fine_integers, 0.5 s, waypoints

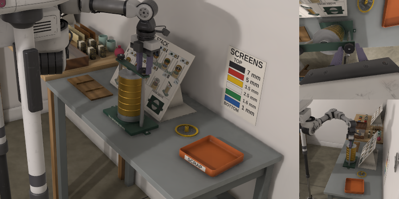R 641 40 259, -1 0 -100, 12 -99 0, 39. Base. Camera -329 -1234 959, 55 70 -46, 80 -60 5
64062,3951,25884,31329,1950,-88,3868,0,0,0

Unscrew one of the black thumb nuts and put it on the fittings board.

64080,3929,25864,27418,-15235,-12,3868,0,-1,0
